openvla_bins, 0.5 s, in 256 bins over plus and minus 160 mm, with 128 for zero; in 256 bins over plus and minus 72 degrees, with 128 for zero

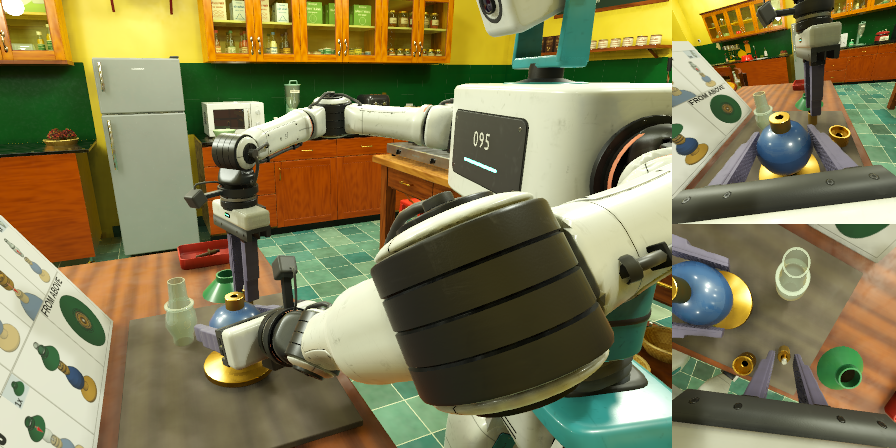R -169 124 823, 1 95 31, -64 -23 73, 34. L -164 154 687, -57 10 82, 79 -20 58, 85. Base. Camera 435, -1 -95 -31

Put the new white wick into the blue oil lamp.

128 126 127 128 128 128 14 128 128 128 128 128 128 151 128 128 128
